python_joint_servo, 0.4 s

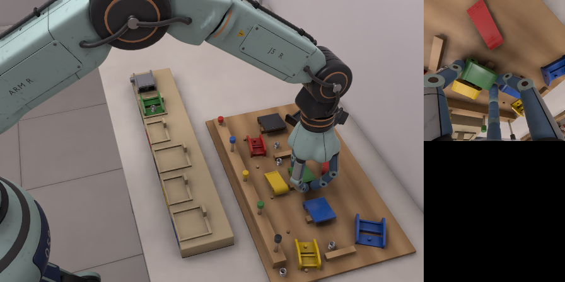R joints 1 45 74 -10 54 92, 597 -41 38, 0 -14 -99, 5 -99 14, 43, tips 0 -66 147, 10 4 145, -11 5 145. Torso joints 280. Base. Camera 273 -580 794, 16 67 -73, 97 -23 0
arm.servo_j([0.011, 0.786, 1.292, -0.169, 0.934, 1.609])
arm.gripper.move(0.043)
arm.move_thumb(0.000, -0.066, 0.147)
arm.move_index(0.010, 0.004, 0.145)
arm.move_middle(-0.011, 0.005, 0.145)
torso.move(0.280)
base.move(0.000, 0.000, 0.000)

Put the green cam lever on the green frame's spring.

arm.servo_j([0.011, 0.768, 1.283, -0.165, 0.961, 1.602])
arm.gripper.move(0.041)
arm.move_thumb(0.000, -0.063, 0.147)
arm.move_middle(-0.011, 0.003, 0.145)
